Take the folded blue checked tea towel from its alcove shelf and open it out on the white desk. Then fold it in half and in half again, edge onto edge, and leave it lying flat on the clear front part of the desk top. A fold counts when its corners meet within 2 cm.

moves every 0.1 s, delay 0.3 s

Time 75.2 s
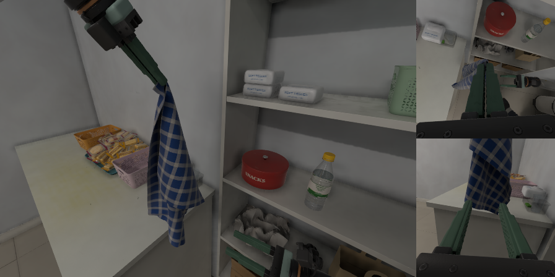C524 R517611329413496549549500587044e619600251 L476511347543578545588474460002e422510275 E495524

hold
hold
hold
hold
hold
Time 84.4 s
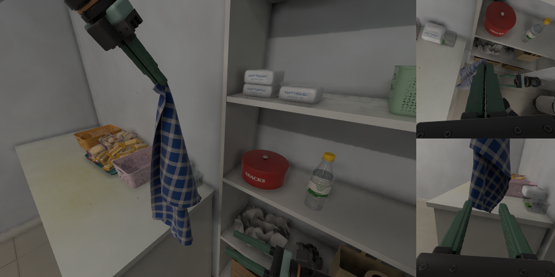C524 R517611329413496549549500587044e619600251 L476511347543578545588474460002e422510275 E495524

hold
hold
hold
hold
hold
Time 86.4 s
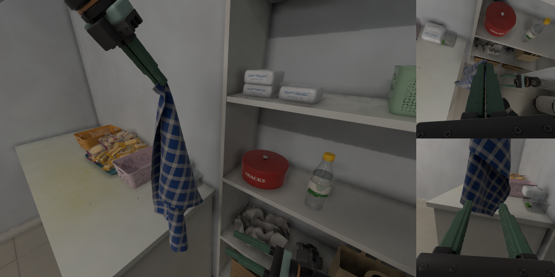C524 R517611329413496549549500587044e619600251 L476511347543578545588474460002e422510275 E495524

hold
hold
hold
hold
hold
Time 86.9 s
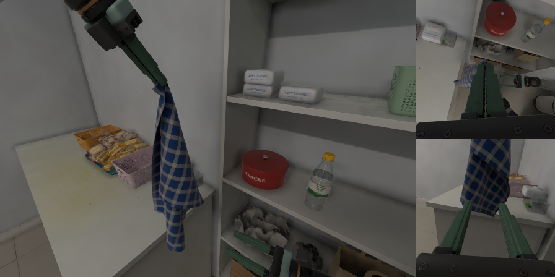C524 R517611329413496549549500587044e619600251 L476511347543578545588474460002e422510275 E495524

hold
hold
hold
hold
hold
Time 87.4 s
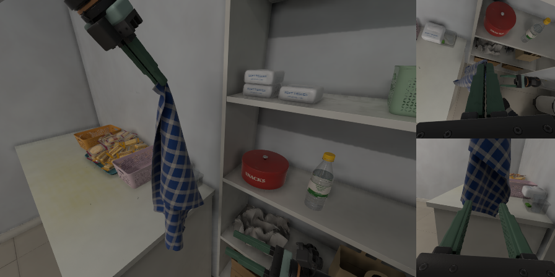C524 R517611329413496549549500587044e619600251 L476511347543578545588474460002e422510275 E495524

hold
hold
hold
hold
hold
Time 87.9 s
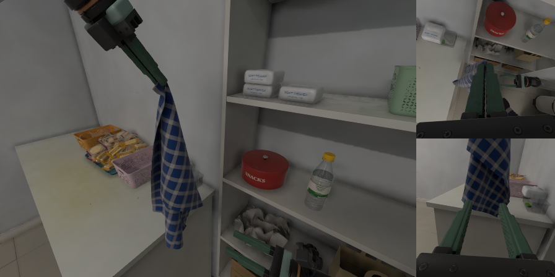C524 R517611329413496549549500587044e619600251 L476511347543578545588474460002e422510275 E495524

hold
hold
hold
hold
hold
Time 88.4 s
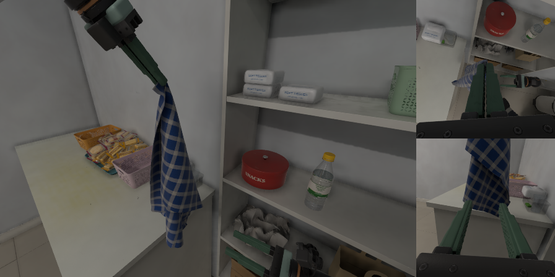C524 R517611329413496549549500587044e619600251 L476511347543578545588474460002e422510275 E495524

hold
hold
hold
hold
hold
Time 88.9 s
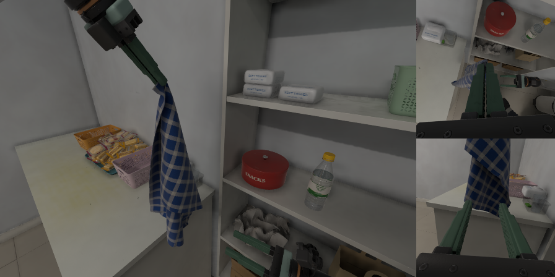C524 R517611329413496549549500587044e619600251 L476511347543578545588474460002e422510275 E495524

hold
R500499500 L500499500499498499500
R500498500 L499498500499497498500
R500497500 L499498500500497498500
R500497500 L499499500500496497500
R500497500 L500498501500494495500
R501497500 L500497501500493494500
R501496501 L500497500499493493500
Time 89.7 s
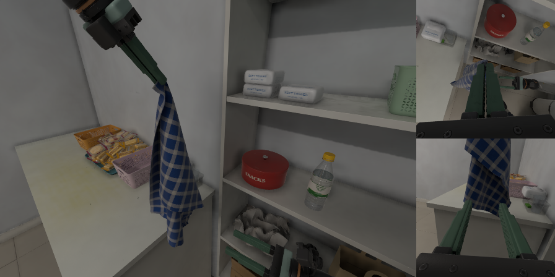C524 R517610329413496549549500587044e620599251 L476510347544577546589470465002e420510274 E495524

R500495501 L499497500499493493500
R500495500 L499496501499493493500
R500496500 L499496501500492493500
R500496501 L500496500500493492500
R500495501 L500496500499493492500
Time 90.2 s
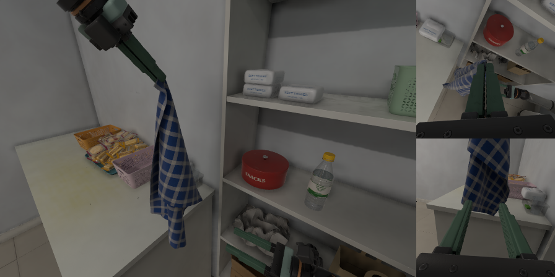C524 R517608329413496549549500587044e620598251 L475509348546572551588459478002e416511272 E495524

R501495500 L499496501499493492500
R501496500 L500495501499493493500
R500496500 L499495500499493493500
R500496501 L499495500500493492500
R500495501 L499495501500493492500
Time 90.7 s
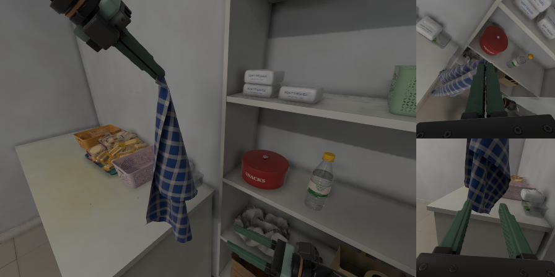C524 R517605329413496549549500587044e621597252 L475506348549566557584446490002e412511270 E495524

R500495500 L499494501499493492500e494498494
R500496500 L500494500499494492500e495498494
R501496500 L500495500499494492500
R501495501 L499495501499493492500
R500495501 L499494501500493492500
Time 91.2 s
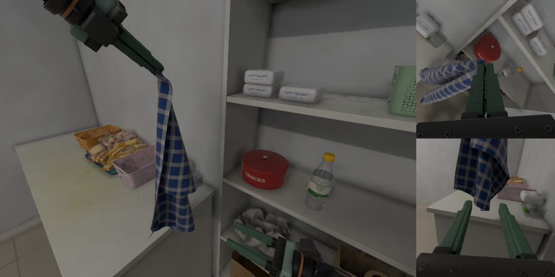C524 R517603329413496549549500587044e622596252 L475504348550559563575434501002e408511268 E495524

R500496500 L500494501500494492500
R500496500 L499495501499494491500
R500495501 L499495501499494491500
R500495500 L499494501499495492500
R501495500 L500494501499495492500
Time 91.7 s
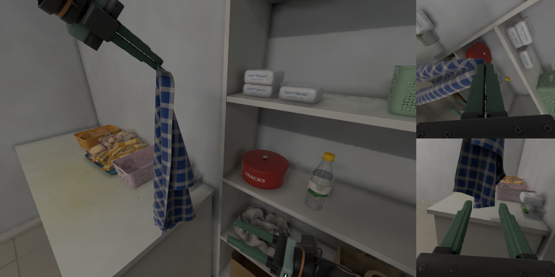C524 R517601329413496549549500587044e622594253 L475501349551552569563423511002e406512266 E495524

R501496501 L500494501500494492500
R500496501 L499494500500494491500
R500496500 L499494500499495491500
R500495500 L499494501499495491500
R500495501 L500494501499495491500
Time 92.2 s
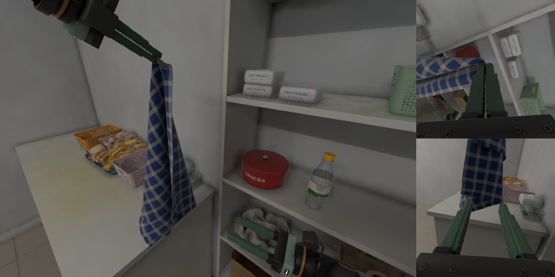C524 R517598330413496549549500587044e623592254 L474498349551544574549414517002e403512263 E495524

R500495500 L499494501500495491500
R500496500 L499494501500496492500
R500496501 L499494501499496492500
R501496501 L500494501499495491500
R501495500 L500494500500495491500
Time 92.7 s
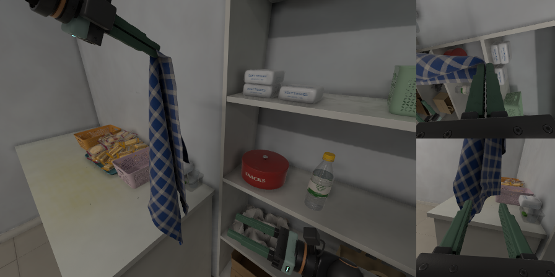C524 R517595330413496549549500587044e624591254 L474494350551536578532408522002e401512262 E495524

R500495500 L499493500500496491500
R500496501 L498493501499496491500
R500496501 L499494501499496491500
R500496500 L500493501500496491500
R500496500 L499493501500497491500
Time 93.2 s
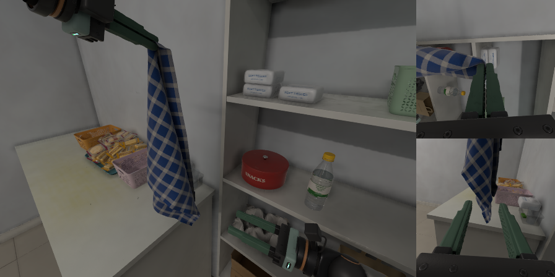C524 R518593330413497549549500587044e624589255 L473491350550529582513404525002e400512260 E495524

R500495500 L499494501500497491500
R500495500 L500495501500497492500
R501497500 L500495500500498493500
R501498500 L499496500500498495500
R500498500 L499496500500498496500
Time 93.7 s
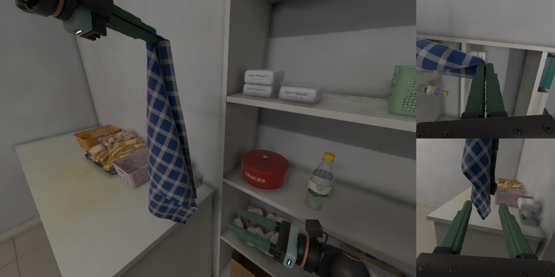C524 R518591330413497549549500587044e625588256 L473487351549520585496403526002e399512259 E495524

L500497500500499497500
hold
R500500501
hold
hold
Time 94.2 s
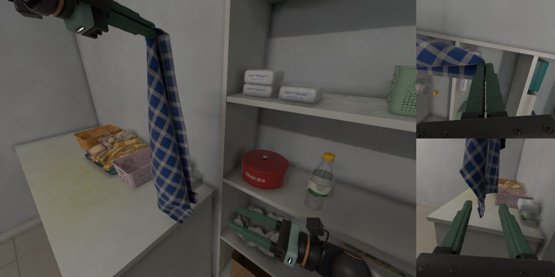C524 R518590330413497549549500587044e625587256 L473486351548517586488404525002e399511258 E495524

hold
hold
hold
hold
hold
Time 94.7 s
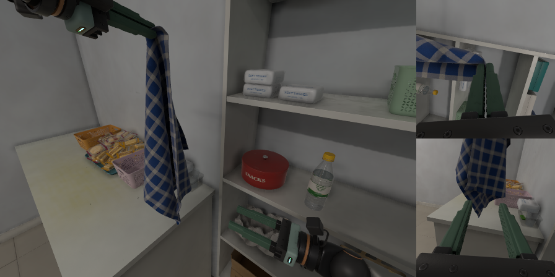C524 R518590330413497549549500587044e625587256 L473486351548517586489404526002e399511258 E495524

hold
hold
hold
hold
hold
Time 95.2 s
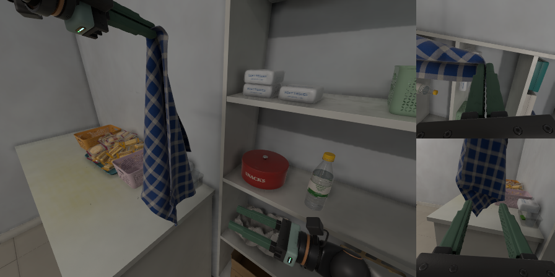C524 R518590330413497549549500587044e625587256 L473486351548517586489404526002e399511258 E495524

hold
hold
hold
hold
hold
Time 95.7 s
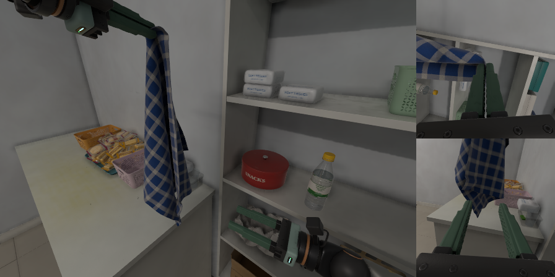C524 R518590330413497549549500587044e625587256 L473486351548517586489404526002e399511258 E495524

hold
hold
hold
hold
hold
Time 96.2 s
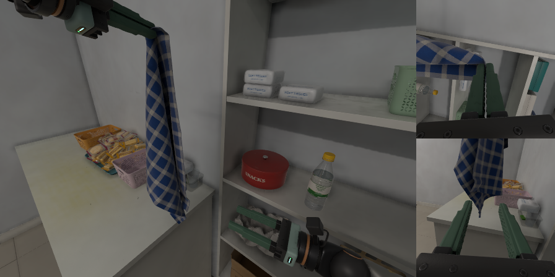C524 R518590330413497549549500587044e625587256 L473486351548517586489404526002e399511258 E495524

hold
hold
hold
hold
hold
